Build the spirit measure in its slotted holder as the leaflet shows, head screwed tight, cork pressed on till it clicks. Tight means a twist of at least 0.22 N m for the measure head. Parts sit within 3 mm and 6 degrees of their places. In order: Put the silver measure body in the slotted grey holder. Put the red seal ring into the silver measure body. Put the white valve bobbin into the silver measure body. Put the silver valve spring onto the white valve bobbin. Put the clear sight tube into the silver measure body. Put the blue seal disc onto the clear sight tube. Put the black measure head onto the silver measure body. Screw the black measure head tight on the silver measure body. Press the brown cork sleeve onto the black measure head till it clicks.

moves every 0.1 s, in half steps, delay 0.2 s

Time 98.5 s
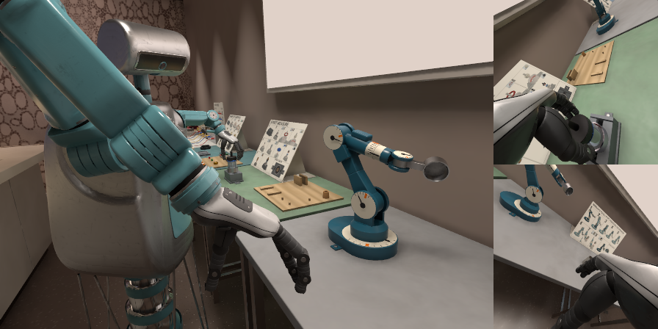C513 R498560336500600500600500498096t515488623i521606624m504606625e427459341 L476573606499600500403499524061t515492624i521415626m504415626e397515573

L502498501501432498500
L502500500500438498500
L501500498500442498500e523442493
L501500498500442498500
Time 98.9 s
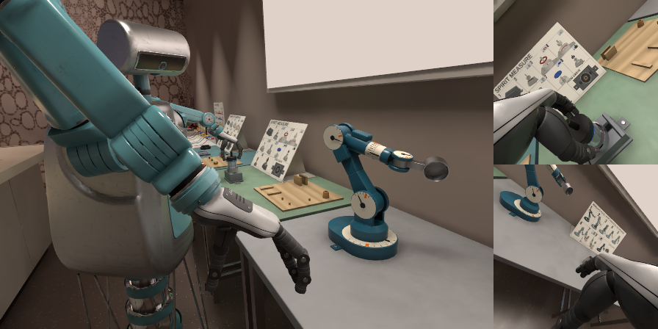C513 R498560336500600500600500498096t515488623i521606624m504606625e427459341 L476573606499600500406499465061t515492624i521415626m504415626e394500568

L500500502500440498500
L500500502500428500500
L503500503500410500500
L503500503502396500500e543536535
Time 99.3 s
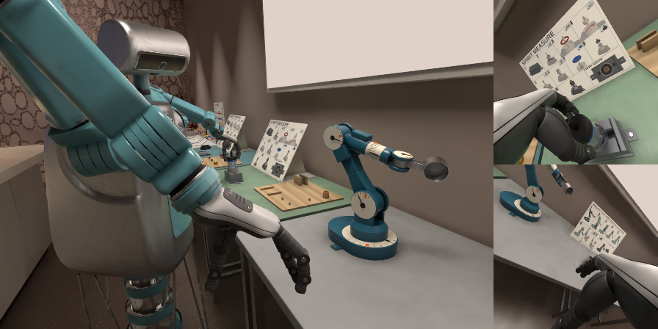C513 R498560336500600500600500498096t515488623i521606624m504606625e427459341 L476573606500600500428500430061t515492624i521415626m504415626e397493568

L501500504502390500500
L500500502500390500500
L499500502500390502500
L498502500499390502500
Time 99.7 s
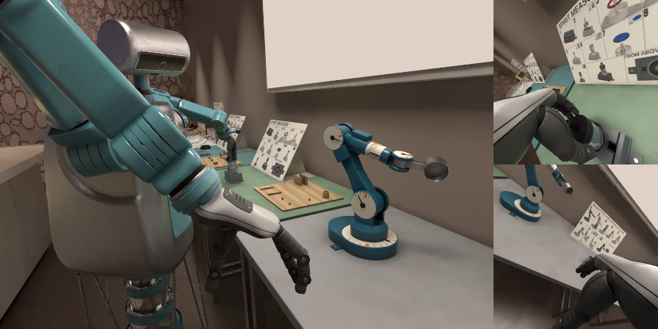C513 R498560336500600500600500498096t515488623i521606624m504606625e427459341 L476573607501600500490500401061t515492624i521415626m504415626e405499574

L498502499499390502500i500499500m500501500
L498502499499412502500t500495500i500503500m500506500
L500502498499446502500
L500500498499476502500t500495500m500506500
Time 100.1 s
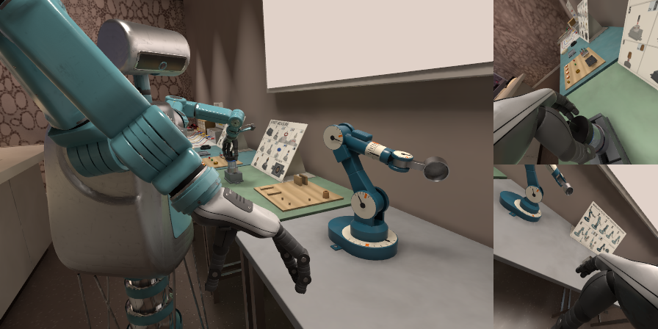C513 R498560336500600500600500498096t515488623i521606624m504606625e427459341 L476573607501600500563500422061t515492624i521415626m504416626e421508580

Lt500496500i500504500m500506500
Lt500496500i500504500m500506500
L500502500500500500500t500496500i500504500m500506500
Lt500501500i500505500m500501499
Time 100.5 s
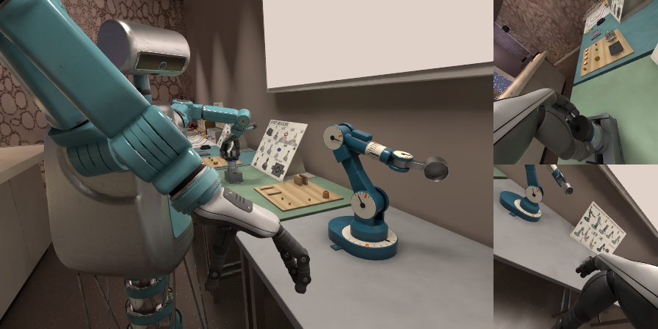C513 R498560336500600500600500498096t515488623i521606624m504606625e427459341 L476573607500600500580500440052t515487624i521418626m504422626e427511581

Li500505500
L500500500500506500500i500506500
L502500500500522500500i500506500
L502500500500544500500t500494500i500504499m500502500
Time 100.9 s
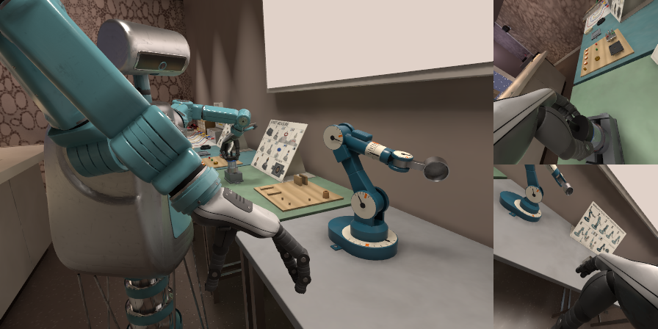C513 R498560336500600500600500498096t515488623i521606624m504606625e427459341 L476573607500600500580500441047t515486625i521424626m504425626e427511581

L500500500500572498500t500484498i500509498m500505499e446472488
L500500498500596498500t501475495i500514496m500507498
L500500498500608500500t501475495i500515496m501507498
L500500498500610500500t501475495i499517496m501509498
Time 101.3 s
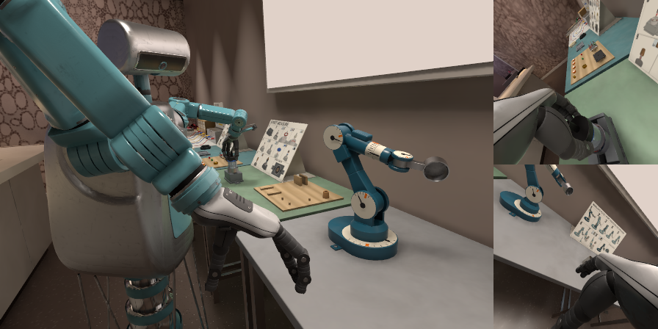C513 R498560336500600500600500498096t515488623i521606624m504606625e427459341 L476573607500600500559500419044t516486625i521427626m504426625e421507580

L500500498500610500500e417464460
L499500496500610498500
L499502496498606499500
L497502497498600500500
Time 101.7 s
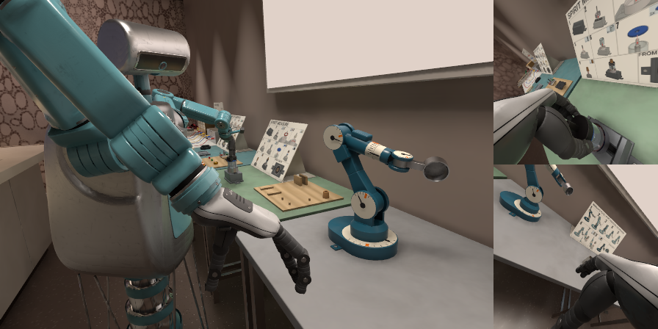C513 R498560336500600500600500498096t515488623i521606624m504606625e427459341 L476573607499600500495500400042t516484624i521427625m504427625e405499573

L498502499500582500500e500454482
L498500500500562498500
L499500502498550499500
L497500505500546500500
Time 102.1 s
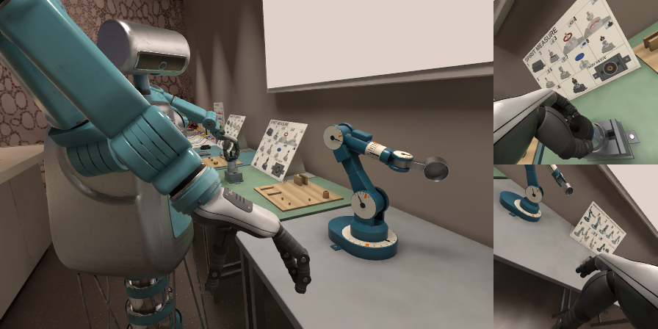C513 R498560336500600500600500498096t515488623i521606624m504606625e427459341 L476573606499600500425500434042t516484624i521427625m504427625e398491567

L499502502500552500500
L498502500499566502500
L500502498498576500500
L498502499500588500500
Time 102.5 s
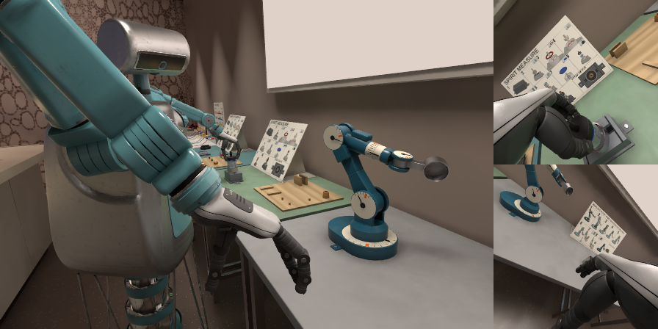C513 R498560336500600500600500498096t515488623i521606624m504606625e427459340 L476573606500600501407500464042t516484625i521427625m504427625e395496568

L498502500500600502500
L498502500500608502500t500475494i500516496
L498502500500612502500
L498502500502612501500
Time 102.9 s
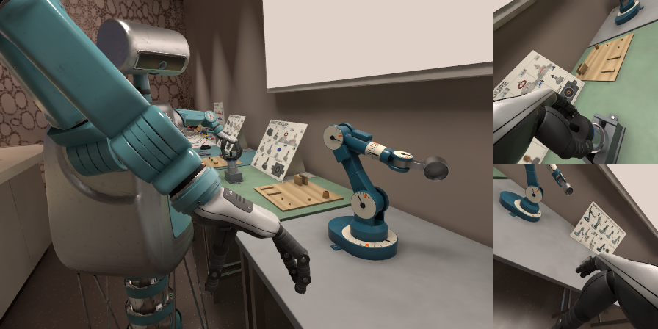C513 R498560336500600500600500498096t515488623i521606624m504606625e427459340 L476573606500600500403500525042t516484625i521427625m504427625e397514573

L499500502502610501500
L499500502500610502500
L499500502500610502500t500477495
L499502502500588502500t500489499i500507499m500504499
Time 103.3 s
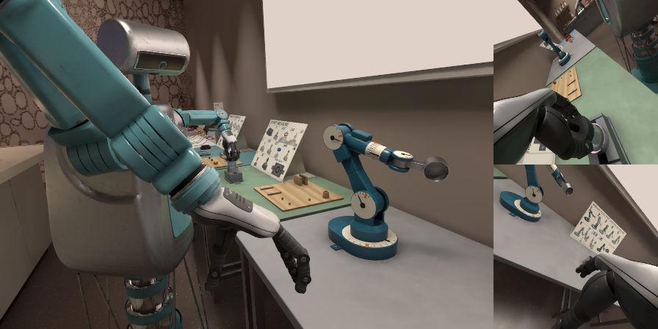C513 R498560336500600500600500498096t515488623i521606624m504606625e427459340 L476573606501600500441501581042t516484624i521427625m504426625e417518580

L498502500501554504500t500501500i500499500m500499500
L498500500503524503500
L498500500502508501500t500501500i500498500m500498500
Lt500501500i500498500m500498500
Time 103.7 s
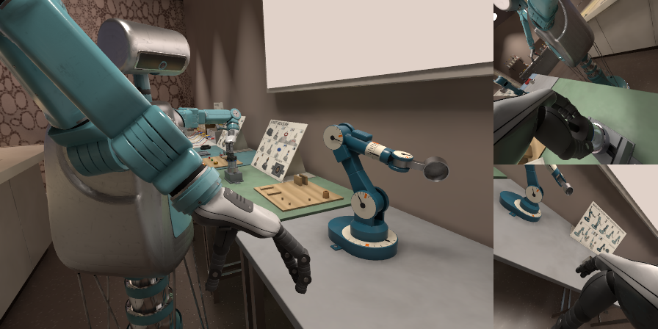C513 R498560336500600500600500498096t515488623i521606624m504606625e427459340 L476573606501600499508501600044t516485625i521427626m504426625e433519582

Lt500503500i500497500m500497500
Lt499507500i500491500m500491500
Lt499505500
L500502500500494500500
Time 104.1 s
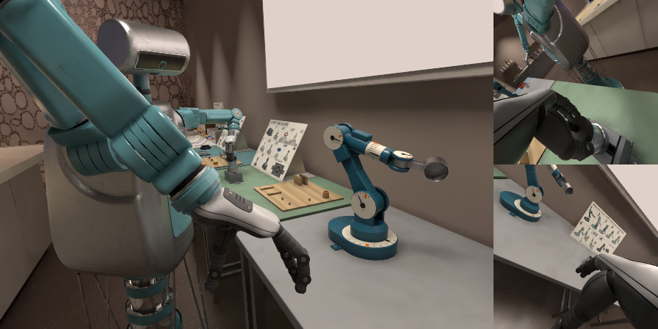C513 R498560336500600500600500498096t515488623i521606624m504606625e427459340 L475573606500600500512500599049t516487624i521424626m504423626e433519582

L500502500500472500500
L500500500500446500500t500499500
L500498500500418500500
L500500500500400500500e407496487
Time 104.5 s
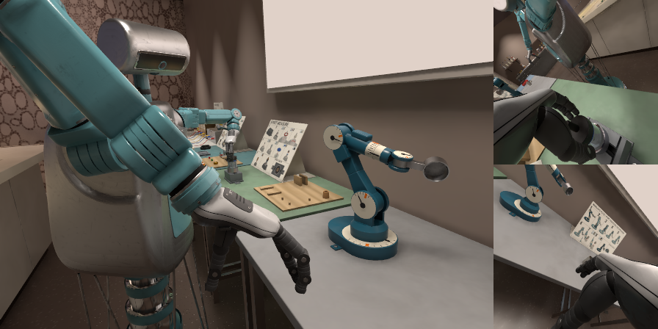C513 R498560336500600500600500498096t515488623i521606624m504606625e427459340 L476574606500600500504500600061t515492625i521416626m504415626e432519582

L500500498500392500500
L501500498500392498500
L502498500500390498500
L502498500500390498500
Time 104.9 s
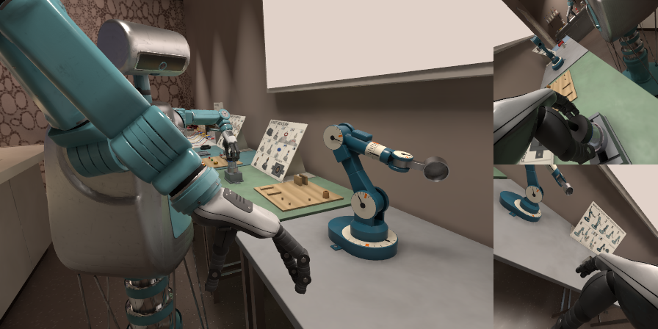C513 R498560336500600500600500498096t515488623i521606624m504606625e427459341 L476574606499600500442499581060t515491624i521416626m504415626e415518580

L502498500500390498500e422460459
L502500500501396498500
L502498500501414498500
L500498500501430498500
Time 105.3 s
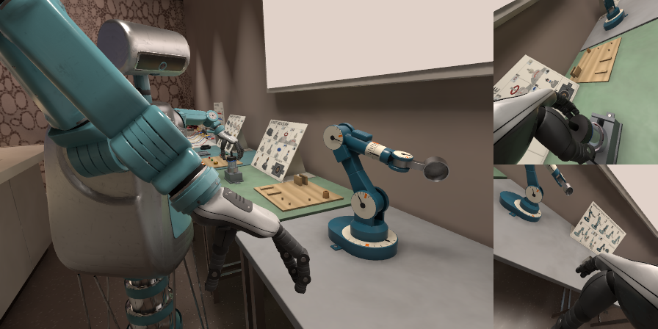C513 R498560336500600500600500498096t515488623i521606624m504606625e427459341 L476574606499600500401499516060t515491624i521416626m504415626e397512573

L500500502501436498500
L500500502500444498500
L503500497500452498500e553422490
L501500498500458500500
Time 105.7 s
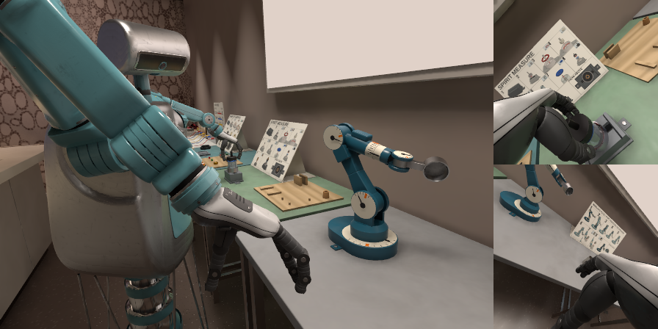C513 R498560336500600500600500498096t515488623i521606624m504606625e427459341 L476574607499600501408500461060t515491624i521416626m504415626e396494568

L501500498500458500500
L500500502500458498500
L500500502500442498500
L500500502500418500500
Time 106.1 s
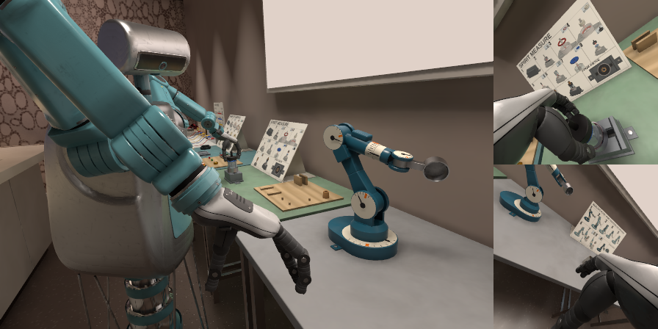C513 R498560336500600500600500498096t515488623i521606624m504606625e427459341 L476574606499600500424499435060t515491624i521416626m504415626e403484566

L503498503500398500500
L503500503500390500500
L500500502500390502500
L498502500500390502500
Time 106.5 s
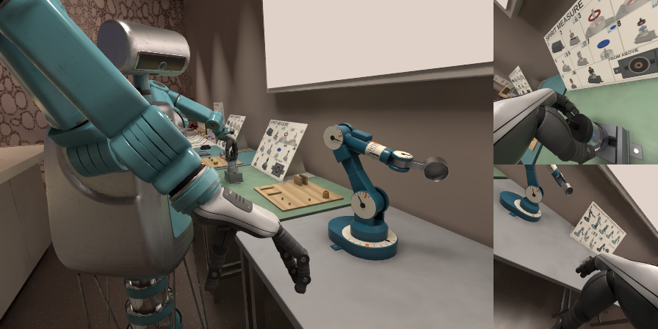C513 R498560336500600500600500498096t515488623i521606624m504606625e427459341 L476573606500600500469500405060t515491624i521416626m504415626e404491571

L498502500500390502500
L498502500499390502500
L498502499499410502500t500495500i500504500m500505500
L499502496499444502500
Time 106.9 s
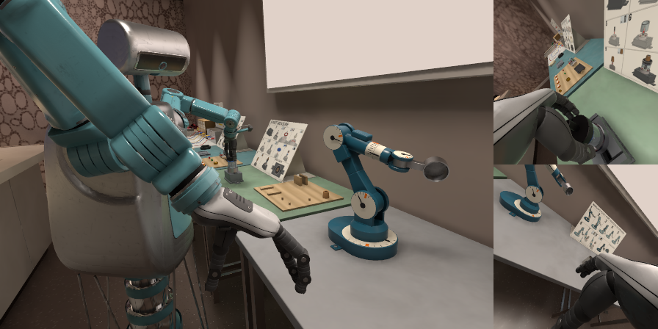C513 R498560336500600500600500498096t515488623i521606624m504606625e427459341 L476573607501600501545500411060t515491624i521416626m504415626e419500578

L500500498500474500500t500495500i500505500m500505500
Lt500496500i500505500m500505500
Lt500496500i500505500m500505500
Lt500496500i500505500m500506500
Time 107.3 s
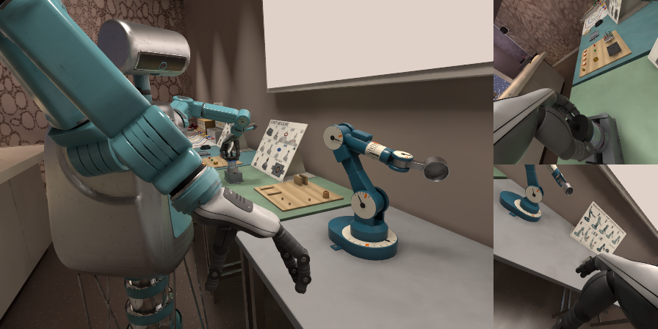C513 R498560336500600500600500498096t515488623i521606624m504606625e427459341 L476573607500600500580500440052t515487625i521420626m504420626e427507581

Lt500502500i500506500m500506500
L500502498500502500500t500496499i500504499m500502499
L500502498500518500500t501485498i499508499m500503499
L502502500500542500500t501475495i499512497m500505498
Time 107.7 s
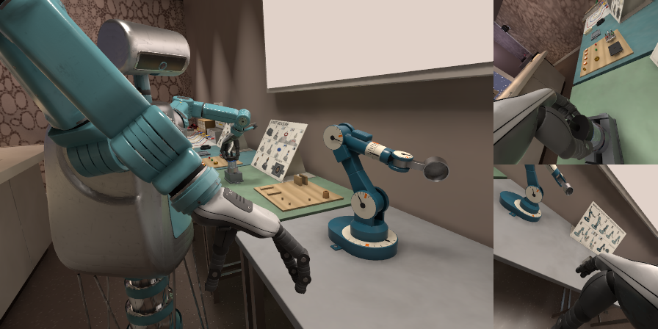C513 R498560336500600500600500498096t515488623i521606624m504606625e427459341 L476573607500600500580500440045t515485625i521424626m504425626e427508581

L500500500500572500500t501475495i499514497m500507498
L500500500500596500500t501475495i500517497m500509498e440454479
L500500500500606500500
L500500500500610500500
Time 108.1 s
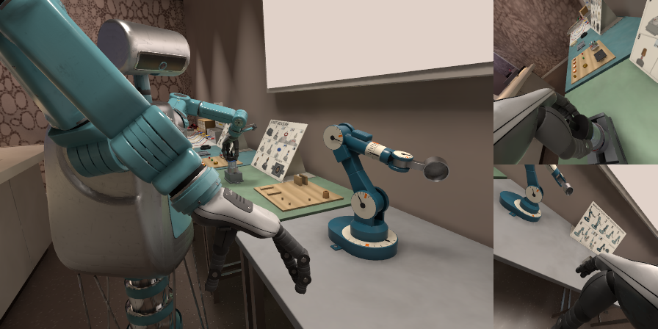C513 R498560336500600500600500498096t515488623i521606624m504606625e427459341 L476573607500600500560500420042t516483624i521425625m504426625e423503579

L500500498500610500500i499516496m501508498
L500500498498610500500
L500502498498604500500
L499502496498598499500
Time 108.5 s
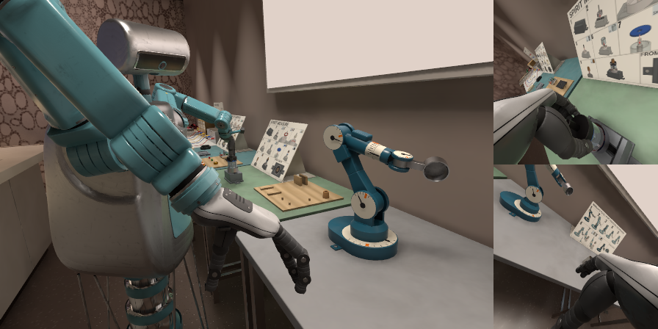C513 R498560336500600500600500498096t515488623i521606624m504606625e427459340 L476573607500600500487500401042t516483624i521425626m504426625e408493573

L499502496500580498500
L498502500500556498500e524460488
L499502502500540500500e518480496
L499502504500534500500
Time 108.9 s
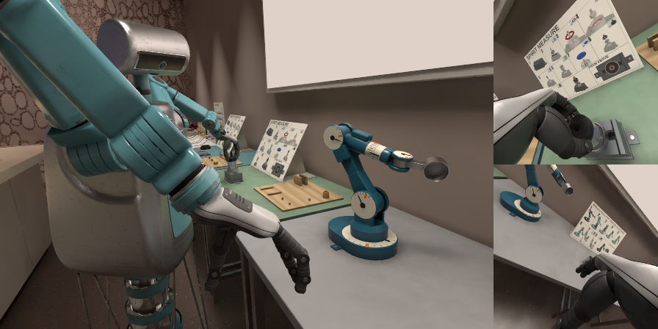C513 R498560336500600500600500498096t515488623i521606624m504606625e427459340 L476573606500600500427500432042t516483624i521425625m504426625e403484567

L499502502500534500500
L500500500500536500500
L498502500500544500500
L498502500500560502500
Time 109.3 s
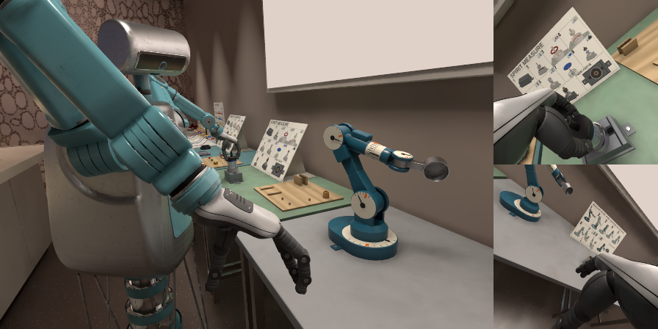C513 R498560336500600500600500498096t515488623i521606624m504606625e427459341 L476573606500600500412500453042t516483624i521425625m504426625e401487567

L500502498500576502500
L498502499500590500500
L498502500500602500500t500476494
L498502500500608502500
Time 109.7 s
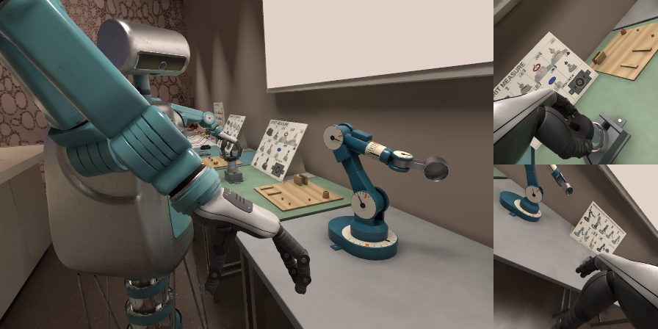C513 R498560336500600500600500498096t515488623i521606624m504606625e427459341 L476573606500600500400500492042t516483624i521425625m504426625e394506570

L498502500500610502500
L498502500500610502500
L497502503500612502500
L499502502500612502500
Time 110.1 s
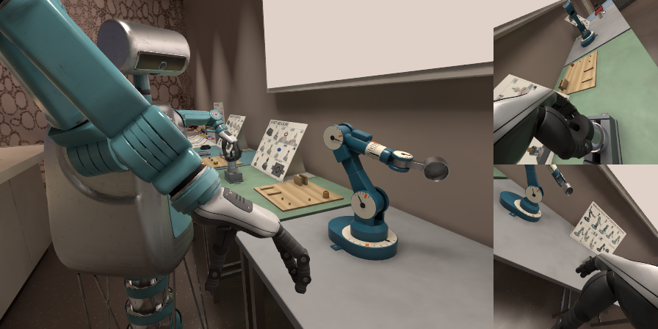C513 R498560336500600500600500498096t515488623i521606624m504606625e427459341 L476573606501600500421501562042t515483624i521425625m504426625e407517577

L499502502502610501500t500478496i500515497m500508498
L498502500502584501500t500490499i500507499m500503499
L498502500501548504500t500501500i500499500m500499500
L499502502501520504500
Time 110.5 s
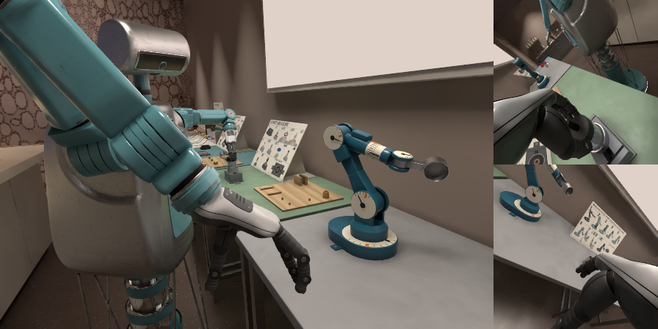C513 R498560336500600500600500498096t515488623i521606624m504606625e427459341 L476573606502600499489501599042t515483624i521425625m504426625e428519582

L499502502t500501500i500498500m500498500
L498502500502502501500t500501500i500498500m500498500
Lt500503500i500496500m500496500
Lt500508500i500492500m500491500
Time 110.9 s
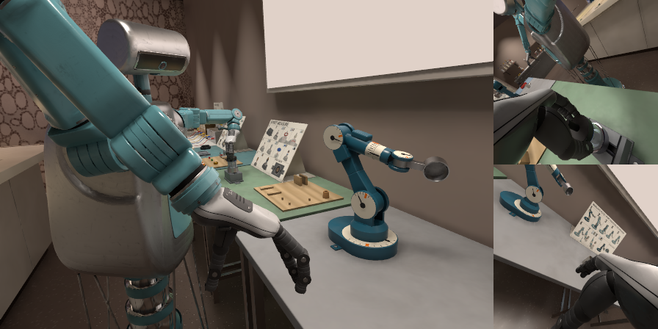C513 R498560336500600500600500498096t515488623i521606624m504606625e427459341 L476574606500600499511501599046t515485624i521424625m504425626e434519582

Lt500506500
L500500500500492500500t500503500i500496500
L500500500500470500500
L500500500500444500500
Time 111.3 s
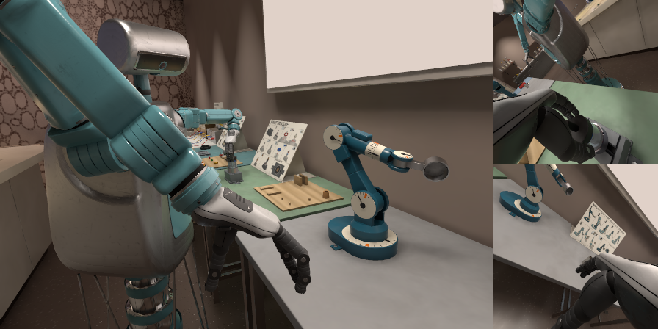C513 R498560336500600500600500498096t515488623i521606624m504606625e427459341 L475574606500600500512500599060t515491624i521416625m504416626e433519582

L500500500500418500500
L500500500500402500500
L500500498500396498500
L501500498500396498500
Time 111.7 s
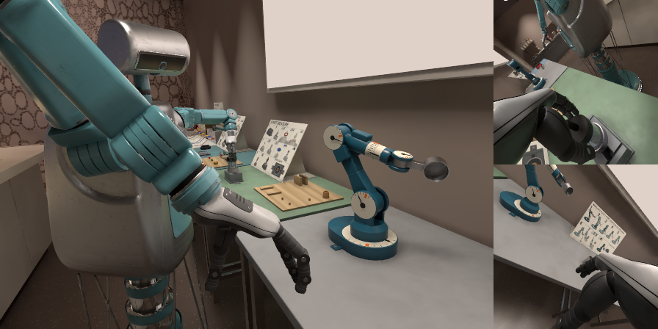C513 R498560336500600500600500498096t515488623i521606624m504606625e427459341 L476574606499600500476499597062t515492624i521415625m504415626e425518582

L501498498500394498500
L502498500500394498500
L500498500500394498500
L502498500501402498500
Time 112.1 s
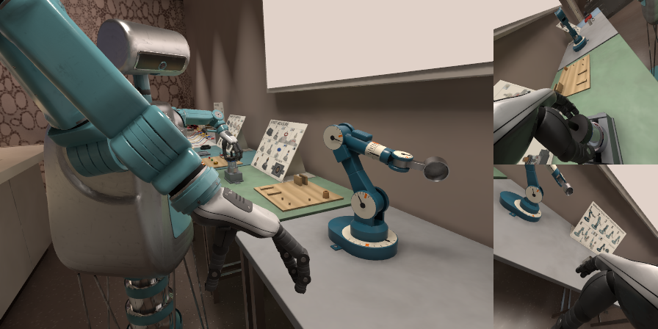C513 R498560336500600500600500498096t515488623i521606624m504606625e427459341 L476574606499600500416499555062t515492624i521415625m504415626e405515577

L502498500501416498500
L502500501501428498500
L502500501501436498500
L502500500500450498500e542416486
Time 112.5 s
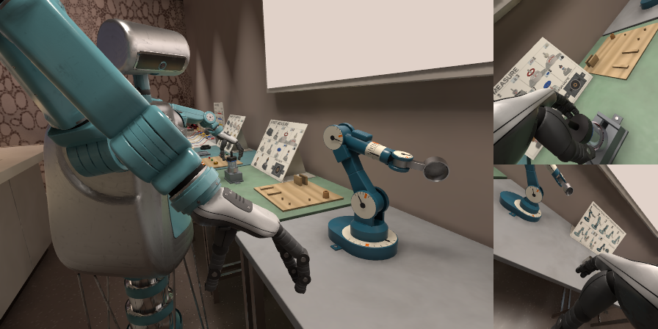C513 R498560336500600500600500498096t515488623i521606624m504606625e427459341 L476574606499600500401499488062t515492624i521415625m504415626e395502570

L501500498500464498500e543436490
L500500500500470500500e549442490
L500500500500472500500e549448490
L501500498498470500500
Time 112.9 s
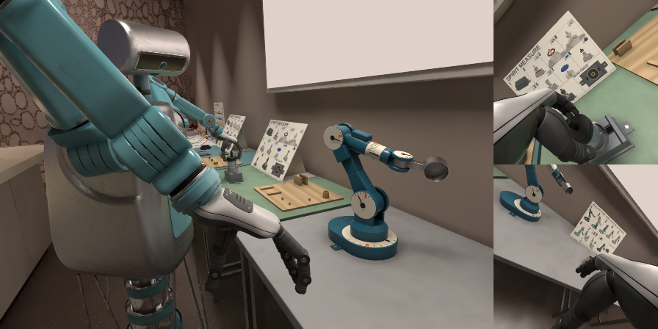C513 R498560336500600500600500498096t515488623i521606624m504606625e427459341 L476574606500600500412500453062t515492624i521415625m504415626e403485567

L501500498498470499500
L500498502500464498500
L499502502500440500500
L501500504500414500500
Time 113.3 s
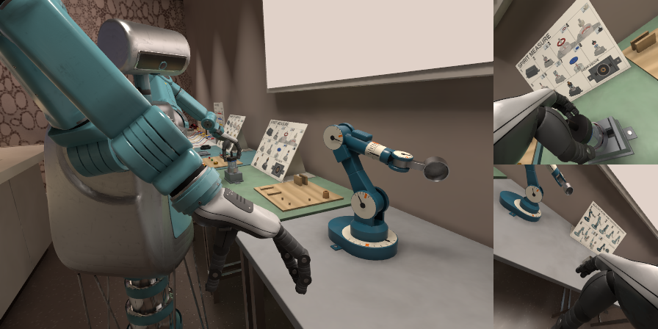C513 R498560336500600500600500498096t515488623i521606624m504606625e427459341 L476574606500600500423499436062t515492624i521415625m504415626e407480566

L503498503502398500500
L501498504502394501500
L500500502500394502500
L500502500500400500500t500496500i500502500m500503500
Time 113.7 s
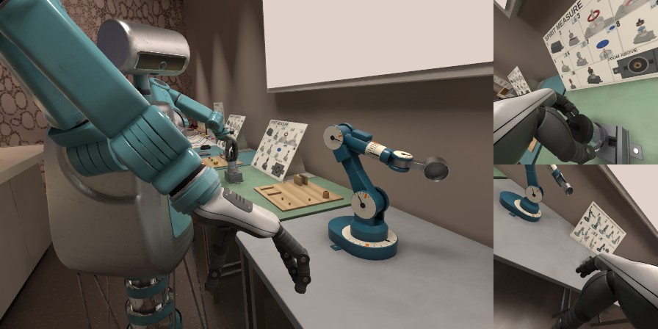C513 R498560336500600500600500498096t515488623i521606624m504606625e427459341 L476574606500600500468500405062t515492624i521415625m504415626e405489570

L498502499500428502500t500494500i500505500m500505500
L498502499499460502500m500505500
Lt500495500i500505500m500505500
L500502498500496500500t500496500i500505500m500505500
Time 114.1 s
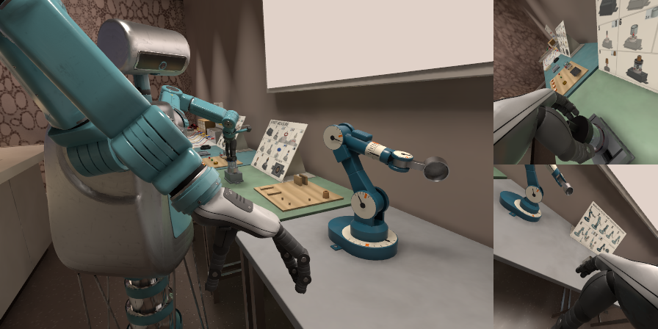C513 R498560336500600500600500498096t515488623i521606624m504606625e427459341 L476573607501600501533500405056t515489624i521417625m504417626e417497577

Lt500501500i500505500m500506500
Li500505500m500506500
Lt501500500i500501500m500501500
Lt501489499i500504499m500501499
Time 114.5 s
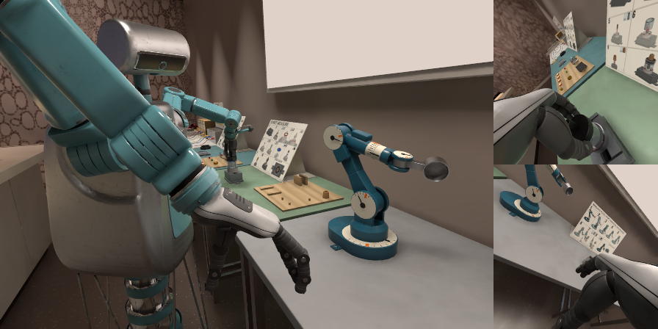C513 R498560336500600500600500498096t515488623i521606624m504606625e427459341 L476574607500600500539500408047t515485624i521423626m504423626e418498577

L500500500500504500500t501479497i500509498m501504498
L500500500500512500500t502474495i500514497m501507498
L500500500500528500500t501477495
L500500500500542500500t501476495i499516497m500509498
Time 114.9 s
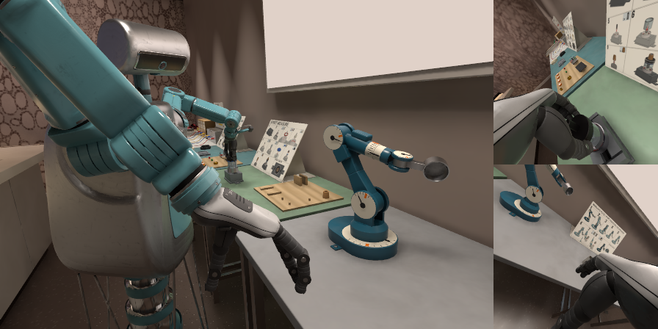C513 R498560336500600500600500498096t515488623i521606624m504606625e427459341 L476574607500600500538500408044t515484624i521425625m504425625e418498577

L500500500500552500500
L500500500500556500500
L500500500500556500500
L500500500500554500500
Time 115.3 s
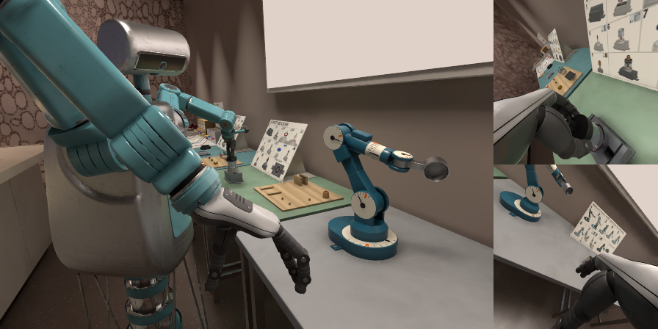C513 R498560336500600500600500498096t515488623i521606624m504606625e427459341 L476574607500600500512500401043t515483624i521425625m504425625e413494575

L500500498500554500500
L500500498500556500500
L500500498500556500500
L500500500500554500500
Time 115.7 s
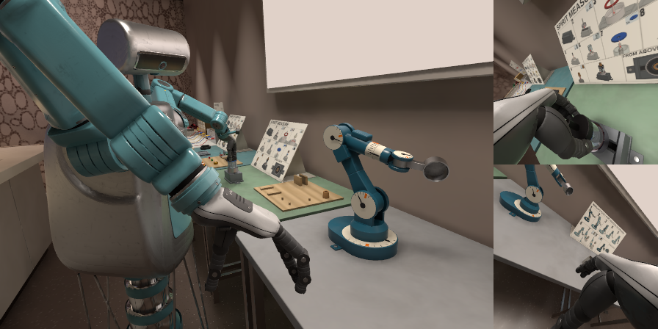C513 R498560336500600500600500498096t515488623i521606624m504606625e427459341 L476574606500600500473500404042t515483624i521425625m504425625e407489571

L500500498498554500500
L500502498498556500500
L498502499500548500500
L498500499500534500500e535464492
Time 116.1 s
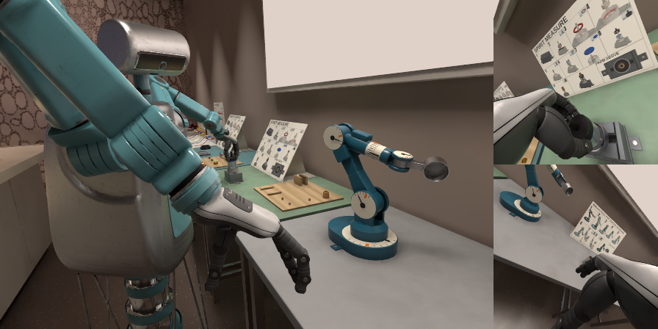C513 R498560336500600500600500498096t515488623i521606624m504606625e427459341 L476574606500600500438500422043t515483624i521425625m504426625e404485567

L500502498498526500500e532474495
L500500502500524500500e504498501
L499500502502524500500
L498500500500534500500
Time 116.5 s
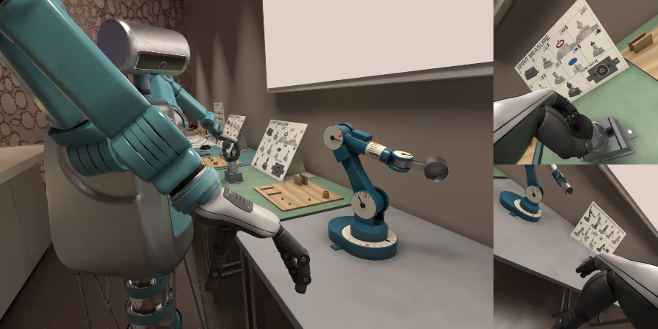C513 R498560336500600500600500498096t515488623i521606624m504606625e427459341 L476574606500600500420500440042t516483624i520425625m504426625e410478565

L500502498498546500500
L501502496498556500500t499476495
L501500498500558502500
L500500498500558502500
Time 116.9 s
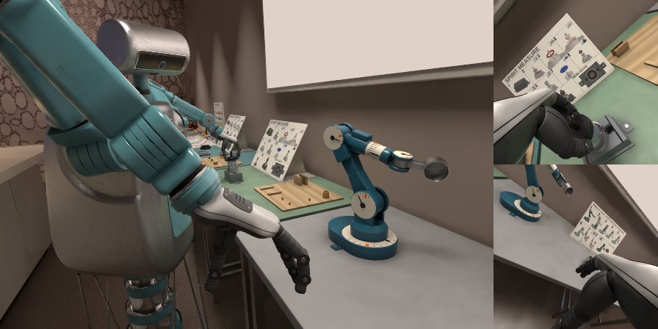C513 R498560336500600500600500498096t515488623i521606624m504606625e427459340 L476574607500600500409500458042t516483624i520425625m504426625e398492568

L500500498500556500500
L498500499500556500500
L498500499502556500500
L498500500502546500500t498476494i501517496
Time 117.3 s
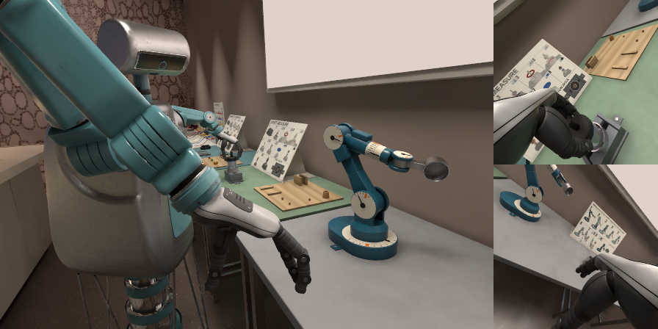C513 R498560336500600500600500498096t515488623i521606624m504606625e427459340 L476574606500600499400500502042t516483624i520425625m504426625e395508571

L500500500500494500500
hold
hold
hold
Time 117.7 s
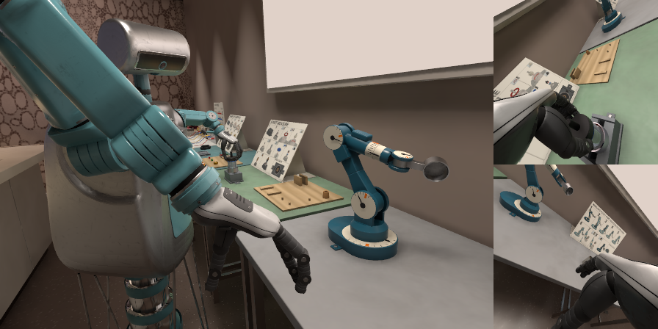C513 R498560336500600500600500498096t515488623i521606624m504606625e427459340 L476574606501600500403501524042t516483624i521425625m504426625e397513573

Li499515497
hold
hold
L500498500500510500500
